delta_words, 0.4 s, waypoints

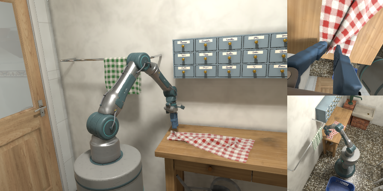R 177 595 1383, 7 98 -18, -38 -14 -92, 24. Camera 1509, -2 25 97, 100 7 0

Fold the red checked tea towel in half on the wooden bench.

R right 95 up 38 near 117 tipaway 5 cw 1 tipright 3
